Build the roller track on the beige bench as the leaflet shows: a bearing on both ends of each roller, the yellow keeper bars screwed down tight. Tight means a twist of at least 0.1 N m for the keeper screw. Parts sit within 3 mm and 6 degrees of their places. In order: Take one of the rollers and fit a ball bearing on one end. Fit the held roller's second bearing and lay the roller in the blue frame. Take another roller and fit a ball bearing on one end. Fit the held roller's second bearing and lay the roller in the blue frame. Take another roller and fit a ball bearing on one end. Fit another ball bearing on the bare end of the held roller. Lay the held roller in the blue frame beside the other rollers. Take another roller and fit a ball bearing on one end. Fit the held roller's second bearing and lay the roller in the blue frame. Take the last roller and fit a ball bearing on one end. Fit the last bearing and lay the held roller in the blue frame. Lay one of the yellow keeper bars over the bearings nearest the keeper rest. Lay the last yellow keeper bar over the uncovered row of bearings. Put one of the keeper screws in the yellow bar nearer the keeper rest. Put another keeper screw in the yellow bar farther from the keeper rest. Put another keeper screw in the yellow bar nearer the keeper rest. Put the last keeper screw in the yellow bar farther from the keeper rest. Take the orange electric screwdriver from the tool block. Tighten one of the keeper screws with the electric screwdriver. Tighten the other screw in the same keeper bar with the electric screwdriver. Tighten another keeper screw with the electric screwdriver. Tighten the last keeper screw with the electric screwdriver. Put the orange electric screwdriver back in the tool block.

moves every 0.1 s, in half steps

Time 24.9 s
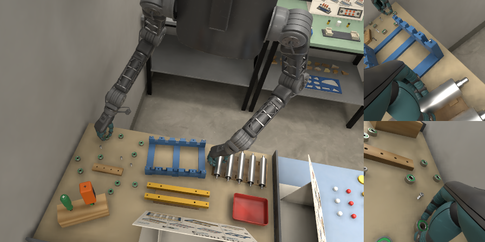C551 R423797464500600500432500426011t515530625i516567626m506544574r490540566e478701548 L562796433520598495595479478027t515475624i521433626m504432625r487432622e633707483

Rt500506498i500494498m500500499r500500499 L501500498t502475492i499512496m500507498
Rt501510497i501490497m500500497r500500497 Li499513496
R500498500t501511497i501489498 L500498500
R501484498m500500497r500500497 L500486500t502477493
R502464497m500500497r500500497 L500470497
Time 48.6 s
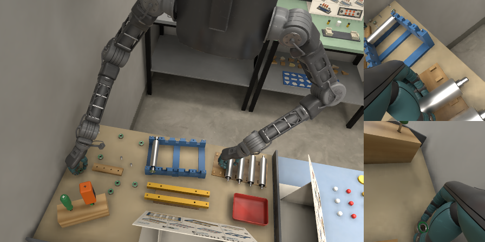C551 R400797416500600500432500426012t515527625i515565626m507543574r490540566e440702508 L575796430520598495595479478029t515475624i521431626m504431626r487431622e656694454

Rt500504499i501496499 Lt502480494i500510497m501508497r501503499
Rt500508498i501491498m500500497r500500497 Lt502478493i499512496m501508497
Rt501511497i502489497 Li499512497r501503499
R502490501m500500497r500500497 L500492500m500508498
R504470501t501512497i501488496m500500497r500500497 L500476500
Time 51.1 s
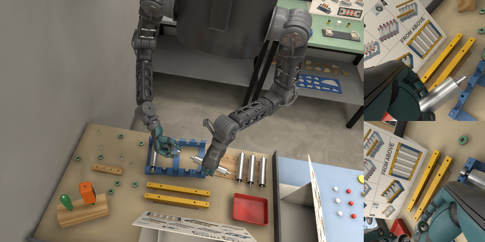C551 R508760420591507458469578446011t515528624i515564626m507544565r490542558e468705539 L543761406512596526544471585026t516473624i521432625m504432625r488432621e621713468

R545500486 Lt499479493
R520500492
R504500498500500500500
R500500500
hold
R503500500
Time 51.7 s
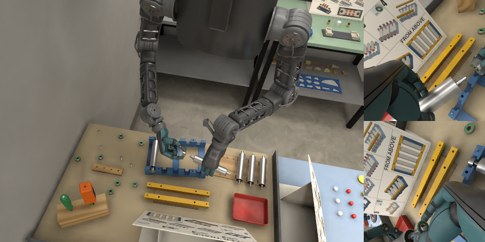C551 R514759418590504457471579446011t516528624i515564626m507544566r490542559e471706537 L543761406512596526545471585026t515473624i521432625m504432625r488432622e621713468

R514500495500502497500
R527500490498502496500
R531502488498502496500 L501498498
R523502489
R517500490
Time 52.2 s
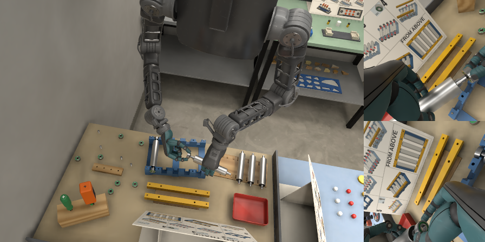C551 R520760416590501456472579445011t516528624i515564626m507544566r490542559e475708535 L543760406512596526545471585026t515473624i521432625m504432625r488432622e621713468

R516500492
R511500495
hold
R500500500
hold
hold
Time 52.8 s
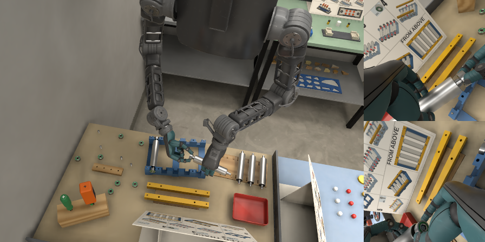C551 R522759415590501456472579445011t516528624i515564626m507544566r490542559e476708534 L543760406512596526545471585026t515473624i521432625m504432625r488432622e621713468

Rt500502499i501497499
Rt499500500i500499500
Rt500498500i500502500
Rt500496500i499504500
Rt501492500i500509500m500500502r500499502
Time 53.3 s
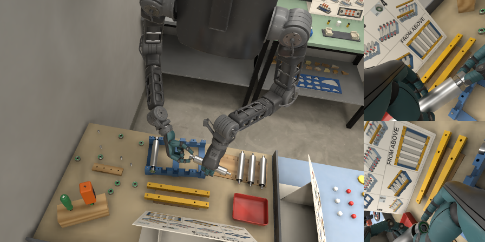C551 R522759415590501456472579445015t515526624i515566626m507544566r490542559e476708534 L543760406512596526545471585026t515473624i521432625m504432625r488432621e621713468

Rt500494500m500499505r500499504
Ri500505500r500499505
Rt499500500i500501500m499500505r500499505
R489500505m499500504
R468500514r500500502
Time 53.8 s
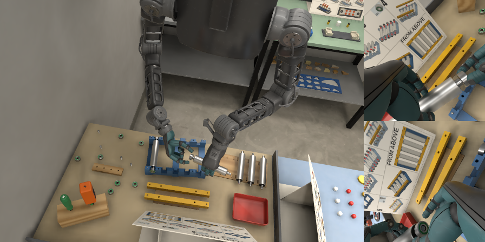C551 R520759415590501456472579445023t515521624i515574626m506543573r490540565e476708535 L543760406512596526545471585026t515473624i521432625m504432625r488432621e621713468

R442502529501494513500
R420504543500484534500
R414508551500478552500 L500500500500508500500
R420514553500474562500 L500500500500524500500
R431520551500472564500 L500498500501544498500
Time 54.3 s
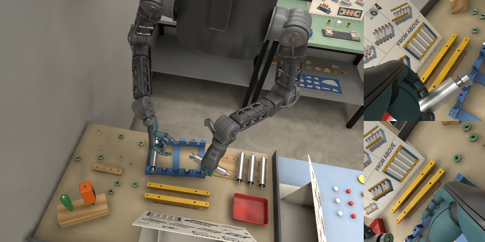C551 R503762426590530468457568441023t515521624i515574626m506543574r490540566e463702542 L543761406514596525550471582026t515473624i521432625m504432625r488432621e622713467

R436522547500472564500 L500498500501560498500
R440522548501472563500 L498498499498570499500
R443522548501472563500 L502500501498574499500
R445524549500472564500 L502498501500574500500
R445526549500472564500 L499498502500574500500
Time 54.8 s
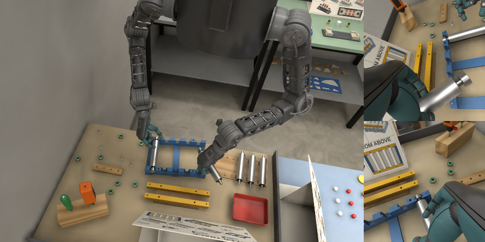C551 R487770439565575488442539429023t515521624i515574626m506543574r490540566e459696549 L543761406527596513587471540026t515473624i521432625m504432625r488432621e630709453

R446526550500472564500 L500498503500576500500
R444528551500472564500 L500498503500576500500e509484450
R444536553501472563500 L502498501500574500500
R443546555501474560500 L503500502500574500500
R454552543501478550500 L503500502500574500500
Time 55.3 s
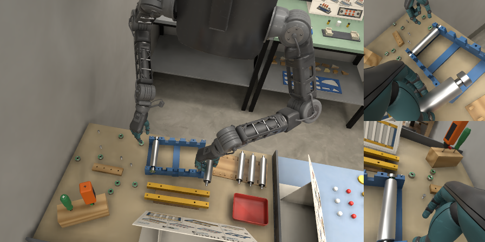C551 R469780454513599499449506414023t515521624i515574626m506543574r490540566e464691556 L544761406528596491591471472026t515473624i521432625m504432625r488432621e632705439

R474554526501484536500 L503498502500574500500t500480494i500513496r499502500
R490542510500492520500 L502498501500574500500
L504498501499576502500
L506500502499576502500
R498500499499500502500 L504500501500574500500
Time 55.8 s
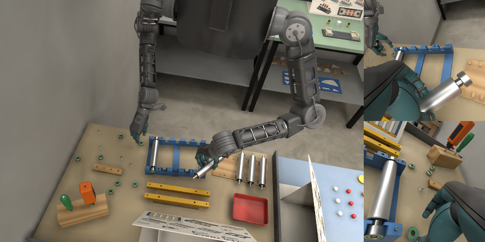C551 R467787457500600500454500411023t515521624i515574626m506543574r490540566e470693557 L545761406518596477560471426026t515473624i521432625m504432625r487432622e630701428

L503498500500574500500e481492469
R500500500500500500500 L504498501500574500500
L506498502500574500500
L506498499500574500500
L504498498500574500500
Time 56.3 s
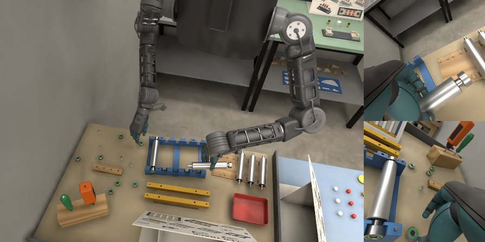C551 R467787456500600500454500411023t515521624i515574626m506543574r490540566e470693557 L545761405500596471503471404026t515473624i521432625m504432625r487432622e626698421

L504500498500572500500
L504500498500560500500
L504498498500546500500
L503498500500528500500
hold
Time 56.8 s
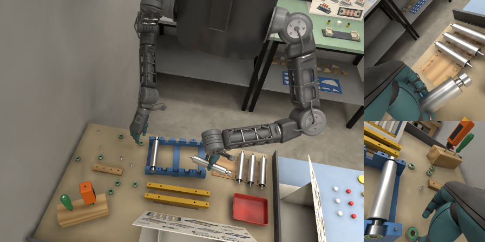C551 R467787456500600500454500411023t515521624i515574626m506543574r490540566e470693557 L546761405486596475458471414026t515473624i521432625m504432625r487432622e624695415

L502500501500502500500
hold
hold
R500518500
R500536500
R502542501
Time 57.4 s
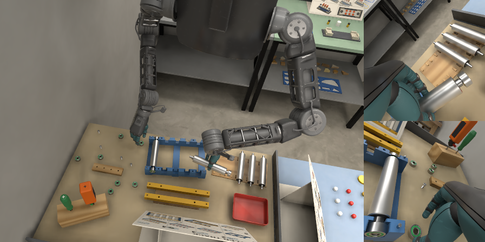C551 R467792456500600500454500411023t515521624i515574626m506543574r490540566e471695556 L546761405486596475458471414026t515473624i521432625m504432625r487432622e624695415

R502538501
R502530501
R500522500
hold
hold
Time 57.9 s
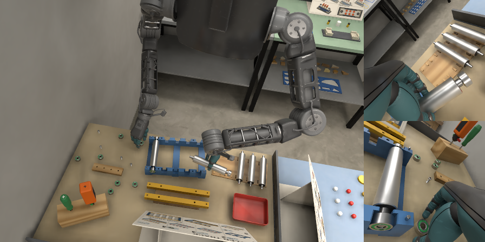C551 R467797457500600500454500411023t515521624i515574626m506543574r490540566e474697553 L546761405486596475458471414026t515473624i521432625m504432625r487432622e624695415

R500500500
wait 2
Rt500505500i500493500
hold
Rt500505500i500493500
Rt500504500i500493499
Rt500504500i500493500
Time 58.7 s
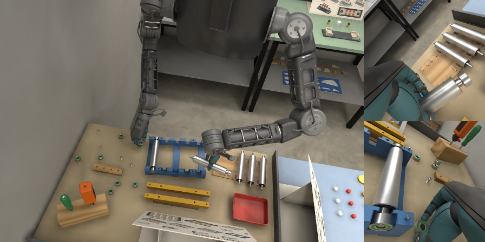C551 R467797457500600500454500411013t515527624i515566626m506543574r490540566e474697553 L546761405486596475458471414026t515473624i521432625m504432625r487432622e624695415

Rt500504500i500493500
Rt500503499i500497499
Rt501507498i501493497m500501499r500500498
Rt501512497i502489496m500500497r500500497
Rt501512497
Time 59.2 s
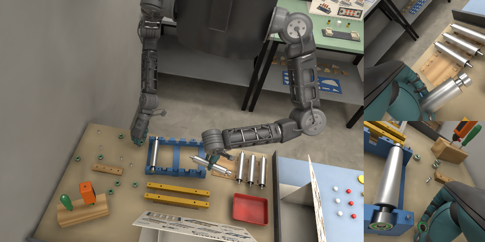C551 R467797457500600500454500411011t515527624i515563625m506544573r490540564e474697553 L546761405486596475458471414026t515473624i521432625m504432625r487432622e624695415

R501490498t501512497i502489497m500500497r500500497
R500474500m500500497r500500497
R498450499500504490500m500500497
R497426498500512476500m500500497r500500497e434466519
R502414487499518460500
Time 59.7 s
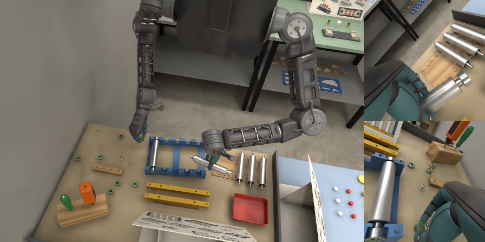C551 R467786456510599499449505414011t515528624i516563625m506544568r490540559e468693556 L546761405486596475458471414026t515473624i521432625m504432625r487432622e624695415

R519416477500522448500m500500497r500501497
R535430466499524443500
R544448456501524441500m500500497r500501498
R548464451501526441500
R551474450501526441500
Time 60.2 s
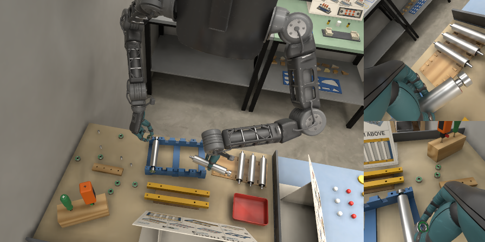C551 R479771446556583492441532426011t515528624i516563625m506544564r490542556e454690554 L546761405486596475458471414026t515473624i521432625m504432625r487432622e624695415

R553478454501526441500m500501499r500502499
R553480454499524443500
R554480453499524443500
R555480451499526443500
R558480451501526441500e509524470
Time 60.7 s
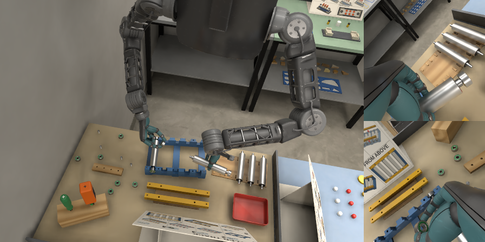C551 R493764434586546476450560438011t515528624i516563625m506545563r490543555e454696546 L546761405486596475458471414026t515473624i521432625m504432625r487432622e624695415

R564480450501526441500e517526470
R566482449498524444500e529532469
R574486450499524447500e546536471
R570490457499520457500
R558496468500512473500
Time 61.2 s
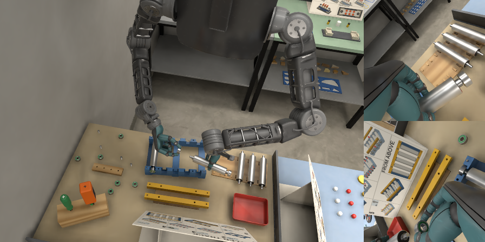C551 R511759421591506458470578445011t515528624i516563625m506545563r490543555e462703539 L546761405486596475458471414026t515473624i521432625m504432625r487432622e624695415

R538500481
hold
R504498498500500500500
hold
hold
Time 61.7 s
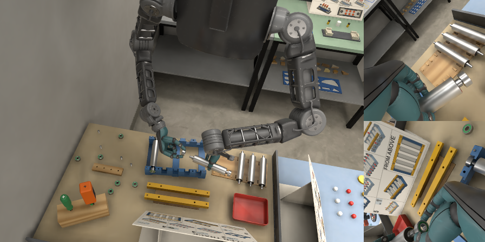C551 R514759419591503458472579446011t515528624i516563625m506545563r490543555e465705537 L546761405486596475458471414026t515473624i521432625m504432625r487432622e624695415

R514504491500500497500
R525506483498500496500
R528504481
R522500486
R517500490
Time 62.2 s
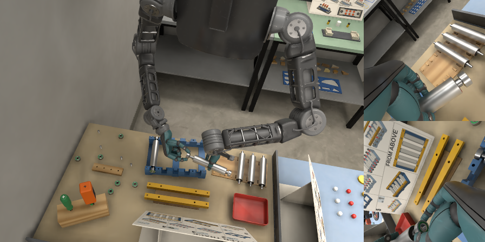C551 R519760416591501458473579445011t515528624i516563625m506545563r490543555e468707534 L546761405486596475458471414026t515473624i521432625m504432625r487432622e624695415

R517500493 Lt499480494i500513496r501503500
hold
hold
hold
R500500500
